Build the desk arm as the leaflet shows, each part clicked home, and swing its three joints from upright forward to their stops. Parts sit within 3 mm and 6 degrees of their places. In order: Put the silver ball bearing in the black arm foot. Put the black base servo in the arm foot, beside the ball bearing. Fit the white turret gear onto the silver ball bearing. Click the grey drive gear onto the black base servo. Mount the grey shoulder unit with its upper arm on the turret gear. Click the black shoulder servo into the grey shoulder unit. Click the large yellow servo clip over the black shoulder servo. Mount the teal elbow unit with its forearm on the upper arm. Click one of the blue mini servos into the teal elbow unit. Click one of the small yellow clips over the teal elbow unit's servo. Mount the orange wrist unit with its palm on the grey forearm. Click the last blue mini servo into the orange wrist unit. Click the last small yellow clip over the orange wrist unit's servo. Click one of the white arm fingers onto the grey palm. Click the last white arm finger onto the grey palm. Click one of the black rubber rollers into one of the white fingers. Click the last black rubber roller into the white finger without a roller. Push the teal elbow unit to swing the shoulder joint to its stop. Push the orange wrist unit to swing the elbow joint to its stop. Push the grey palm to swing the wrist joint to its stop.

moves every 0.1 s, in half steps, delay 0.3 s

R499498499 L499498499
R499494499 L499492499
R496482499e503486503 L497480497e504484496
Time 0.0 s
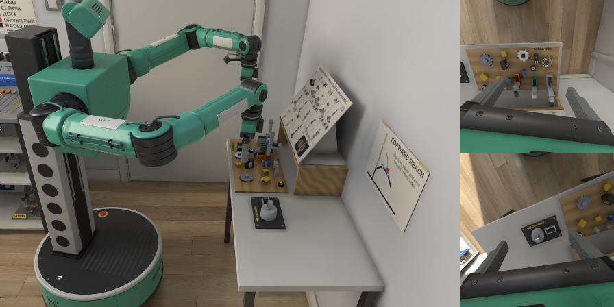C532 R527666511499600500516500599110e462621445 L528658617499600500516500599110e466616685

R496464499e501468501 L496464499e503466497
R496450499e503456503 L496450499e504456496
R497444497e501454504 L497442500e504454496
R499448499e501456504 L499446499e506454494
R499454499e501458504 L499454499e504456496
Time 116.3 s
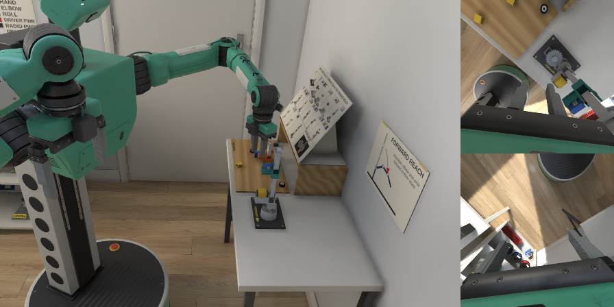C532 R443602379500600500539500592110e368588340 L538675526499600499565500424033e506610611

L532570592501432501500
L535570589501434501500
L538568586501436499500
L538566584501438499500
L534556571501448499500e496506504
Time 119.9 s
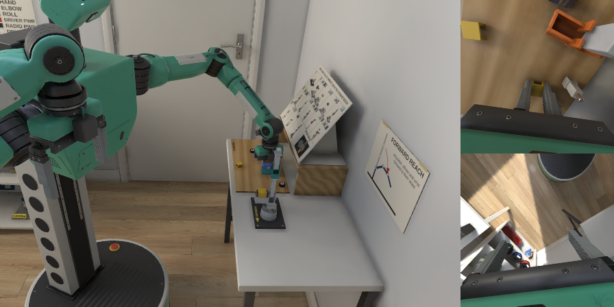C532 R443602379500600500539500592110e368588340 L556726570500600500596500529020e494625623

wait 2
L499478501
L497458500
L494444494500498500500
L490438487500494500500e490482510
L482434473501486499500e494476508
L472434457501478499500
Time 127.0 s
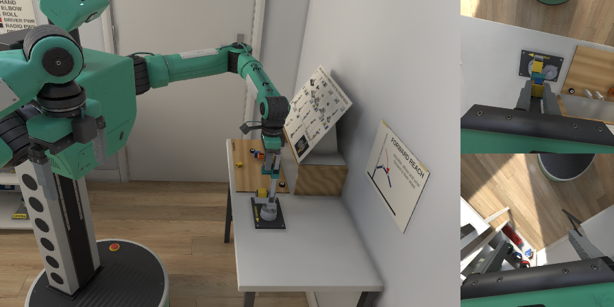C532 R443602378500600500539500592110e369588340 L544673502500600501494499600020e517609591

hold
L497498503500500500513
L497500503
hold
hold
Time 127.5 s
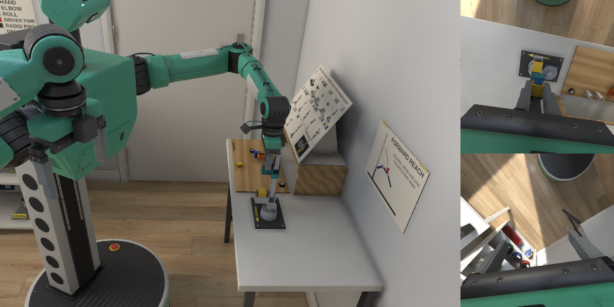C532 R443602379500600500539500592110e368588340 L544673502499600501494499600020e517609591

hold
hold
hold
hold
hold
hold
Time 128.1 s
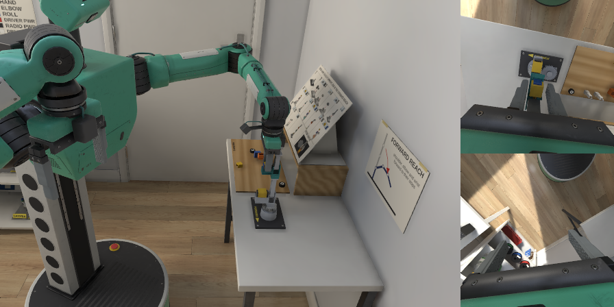C532 R443602379500600500539500592110e368588340 L544673503499600501494499600033e517609591

L499498499
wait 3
L499480501
L499460501
L497444503
L494442506
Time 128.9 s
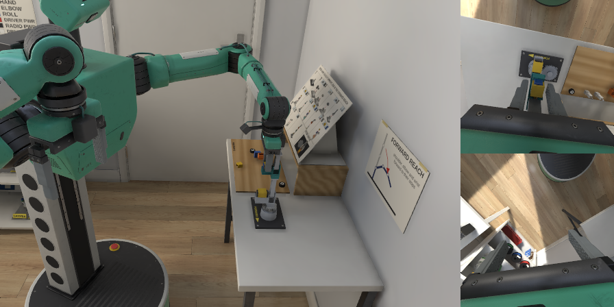C532 R443602379500600500539500592110e368588340 L544673502499600501494499600033e517609591

L487464518
L480496537
L476522566
L474534590e456516580
L481540606e446520587
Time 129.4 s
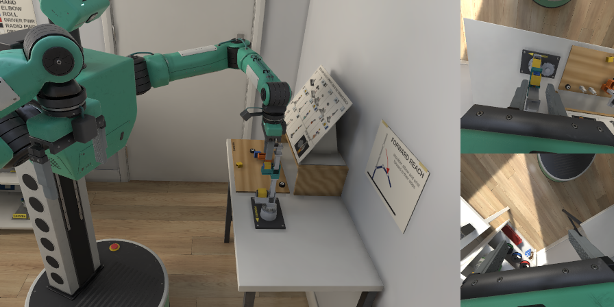C532 R443602378500600500539500592110e368588340 L543662504500600501494499600033e516605593

L494542610e443524582
L505544613e440526576
L515544612e440524568
L519542610e440520562
L525542610
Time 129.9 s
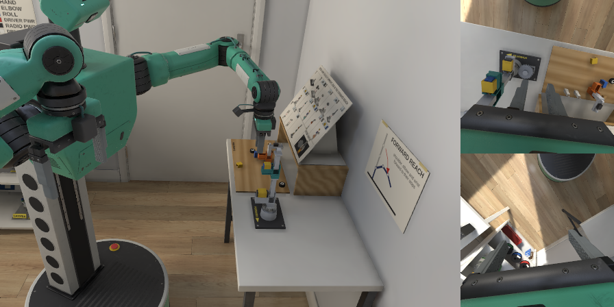C532 R442602379500600500539500592110e368588340 L538671527500600500494500600033e503610613

L529540609
L530540608
L533540608
L535540606
L538538603
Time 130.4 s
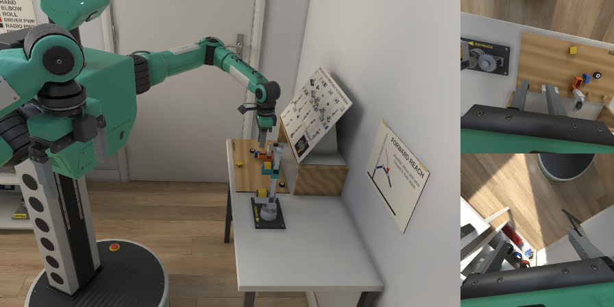C532 R443602379500600500539500592110e368588340 L545683557499600500494500600033e488616629

L538536598
L533530582
L525526562
L515528538
L507528518
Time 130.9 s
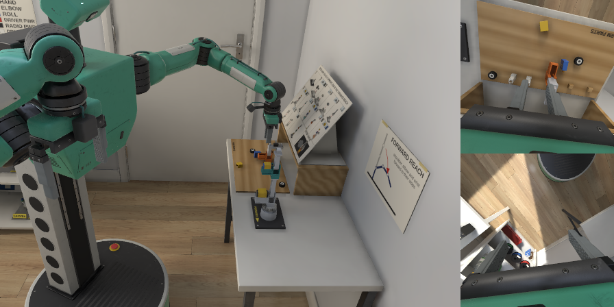C532 R443602379500600500539500592110e368588340 L555694585499600500494500600033e479618635

L500518506
hold
hold
L499496499
hold
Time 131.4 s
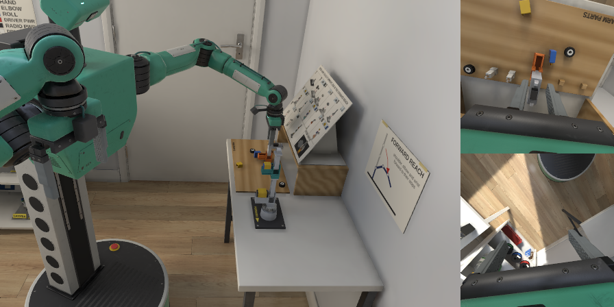C532 R443602379500600500539500592110e368588340 L559701594499600500494500600033e480619635

L499498499500502500500
L499504499
L500516500
L500530500
L500542500
L500540500e514502492
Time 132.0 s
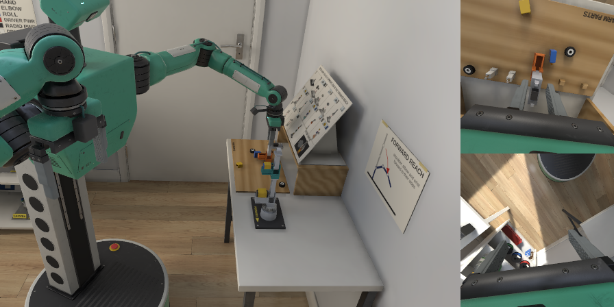C532 R443602379500600500539500592110e368588340 L559702594499600500495500600033e480619635

L499528499e513498493
L499514499
hold
hold
hold
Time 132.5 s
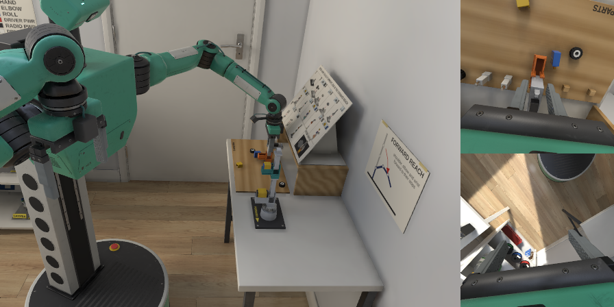C532 R443602379500600500539500592110e368588340 L560711594499600500495500600033e483620633

hold
hold
hold
L499498499
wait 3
L497496500499502499467
hold
L499498499500500500500
L499498499
hold
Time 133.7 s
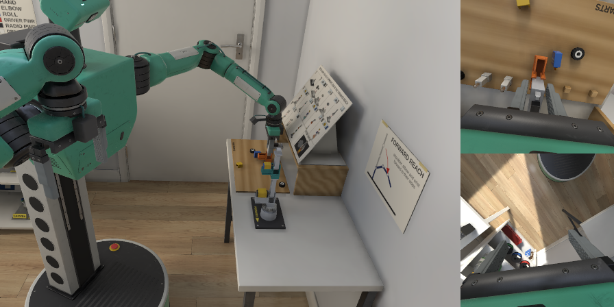C532 R443602379500600500539500592110e369588340 L560712594500600499495501600023e483620633

hold
hold
L499482501
L499466501
L499450499
L496444493
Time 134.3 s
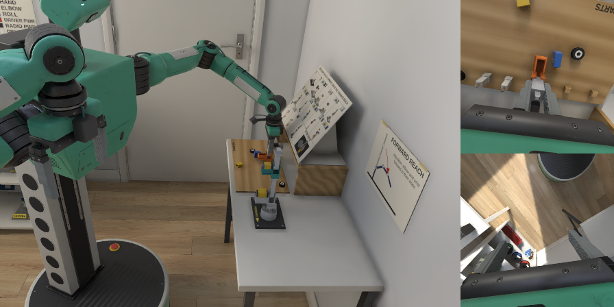C532 R443602379500600500539500592110e369588340 L560712594499600499495501600021e483620633

L496444479
L495446460
L492434435
L491420417
L491416405
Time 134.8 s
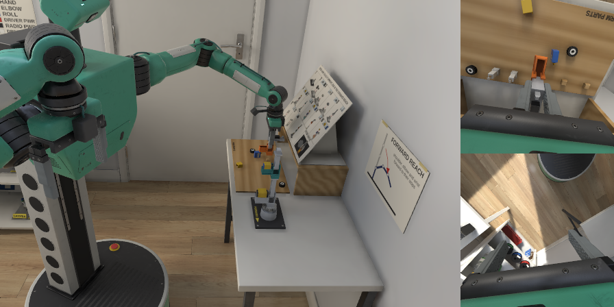C532 R443602379500600500539500592110e369588340 L560700592500600499495501600021e480619634

L489416401e538480471
L489418401e543474466
L489418398
L488422397
L488422397
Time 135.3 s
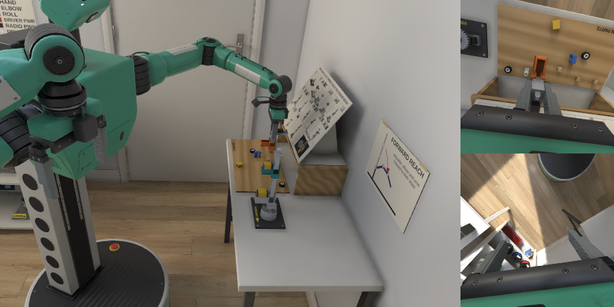C532 R443602379500600500539500592110e369588340 L557680570500600500496500600021e486616630

L488424397499500499500e553466442
L489424395
L489424395
L489426395
L488428397e546458421
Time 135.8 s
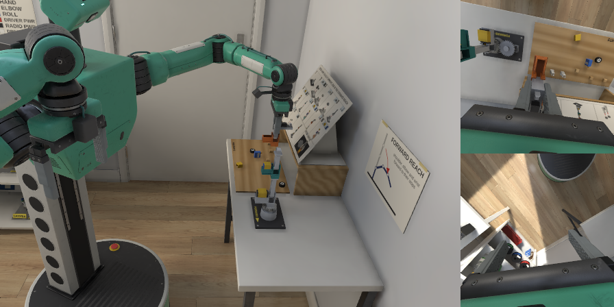C532 R443602379500600500539500592110e368588340 L555660543500600500496500600021e499608618

L488432402e540456421
L489444418
L492460438
L495488463
L497510483
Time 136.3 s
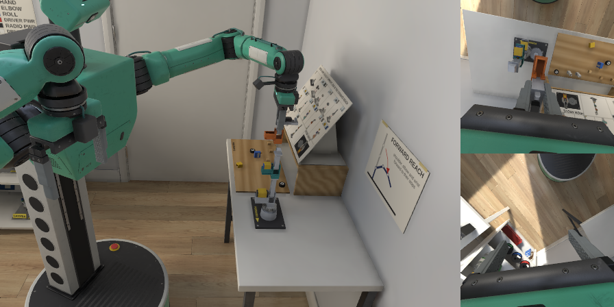C532 R443602379500600500539500592110e368588340 L552641515500600500496500600021e511598599

L499514496
hold
hold
L497498503
hold
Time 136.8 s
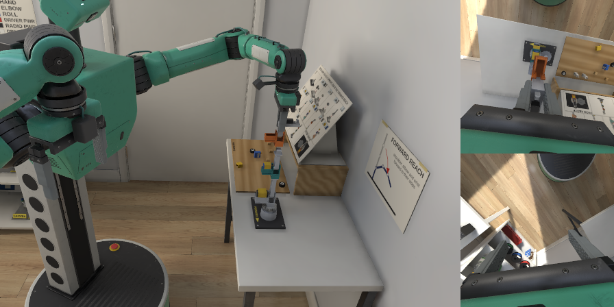C532 R443602379500600500539500592110e368588340 L551638505500600500496500600021e515596591

hold
hold
L499500504
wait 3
L500498492500498500500
L500500483
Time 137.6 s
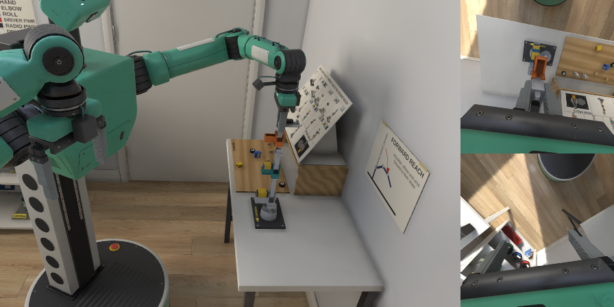C532 R443602379500600500539500592110e368588340 L551638506500600500496500600021e515596591

L500502486
L500504494
L500506500
L499508501
L497508503
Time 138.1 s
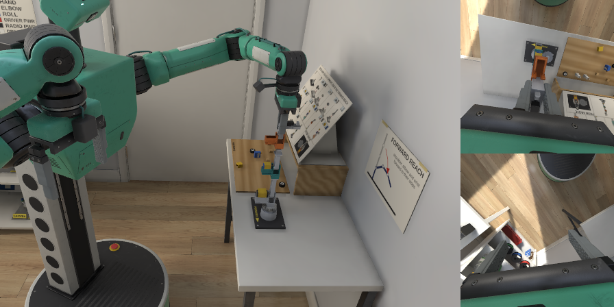C532 R443602379500600500539500592110e368588340 L551639503500600500495500600021e516596589

L497508503
L497506503
hold
hold
hold
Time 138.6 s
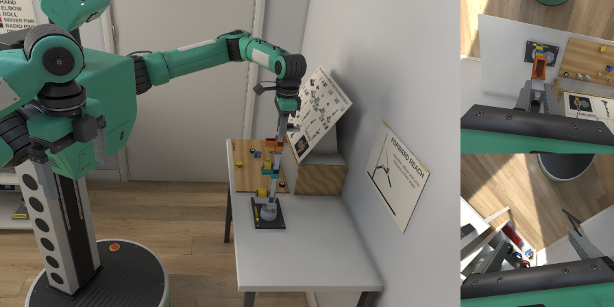C532 R443602379500600500539500592110e368588340 L551641503500600500495500600021e516597589

L497506503
L497514503
L497518503
L497516503
L497520503
L497524503e501506499
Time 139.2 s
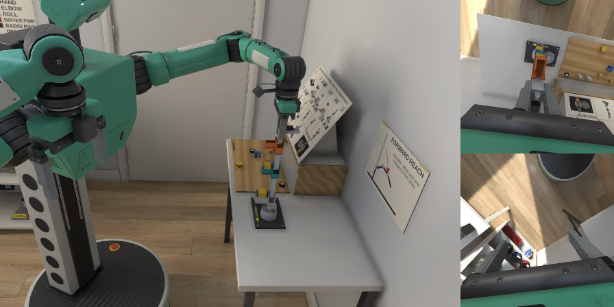C532 R443602379500600500539500592110e368588340 L551643503500600500495500600021e516598589

Le501506499
L496520504
L496508504
L496496504
L496492504
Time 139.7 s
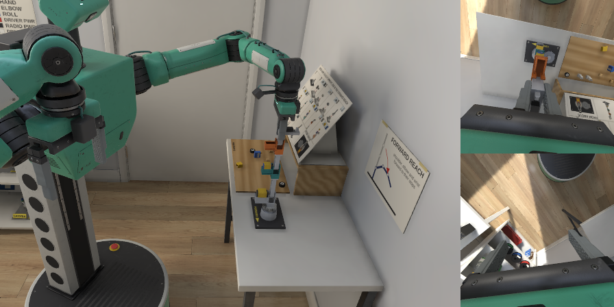C532 R442602378500600500539500592110e368588340 L551644503501600500495500600021e516598589

hold
hold
hold
L494496503500500500513
hold
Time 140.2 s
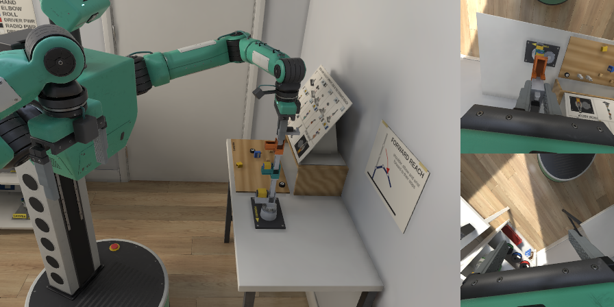C532 R443602379500600500539500592110e368588340 L551644503501600500495501600021e516598590

L497498503
hold
hold
hold
hold
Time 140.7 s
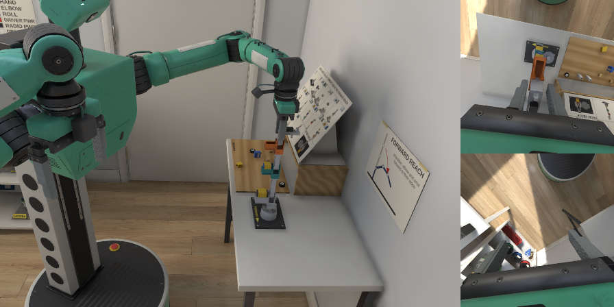C532 R442602379500600500539500592110e368588340 L551643503501600499495501600034e516598590

hold
L496478501
L499452501e497478494
L499424501e494464491
L497408503
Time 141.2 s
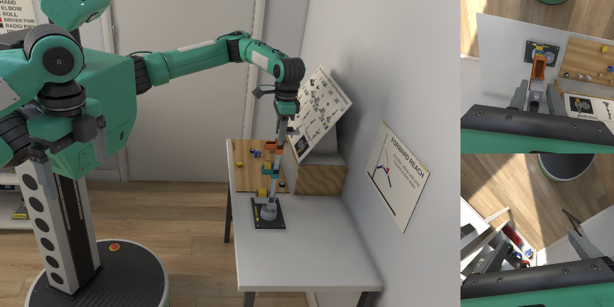C532 R443602379500600500539500592110e368588340 L551643503501600500495500600034e516598590

L496420507
L497452517
L498496538500498500500
L498530561
L498558583500498500500
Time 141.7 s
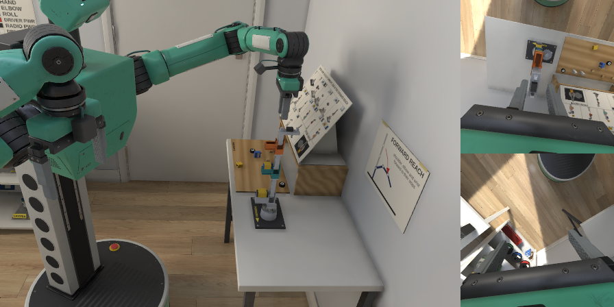C532 R442602378500600500539500592110e368588340 L551624504501600499495501600034e515590588

L495572598500498500500e466542579
L495578600500496500500e458542580
L494580599e456544575
L494584596501496501500e454544568
L495582595
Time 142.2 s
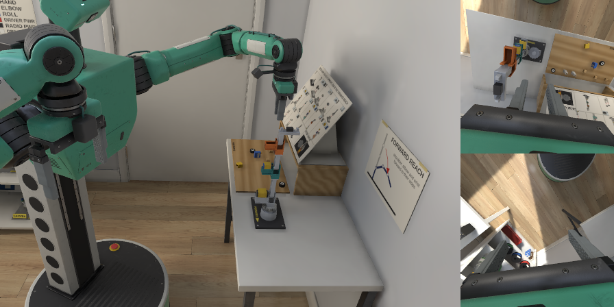C532 R443602379500600500539500592110e368588340 L551637523501600499493501600034e509597603

L495584595500498500500
L495584595500498500500
L495584595500496500500
L497584593
L495586592500498500500
